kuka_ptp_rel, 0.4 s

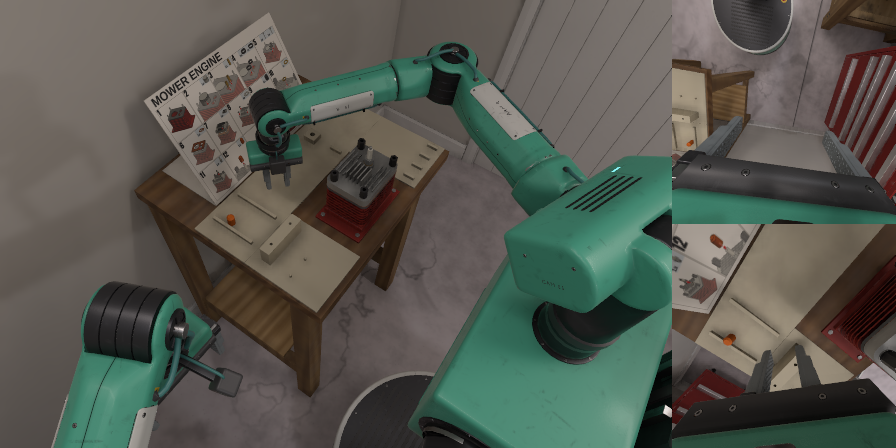R joints 92 33 -94 88 -88 87 96, 647 -156 129, -1 0 -100, -65 -76 0, 31. L joints 110 65 -80 124 -66 108 -116, 420 299 329, 0 0 -100, 0 100 0, 110. Torso joints 645. Base. Camera 181 337 971, 29 -47 -83, -82 -58 4

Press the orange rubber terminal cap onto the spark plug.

R: PTP_REL {A1 -4.17, A2 -14.01, A3 -0.78, A4 -18.72, A5 -1.74, A6 -2.91, A7 -5.68}
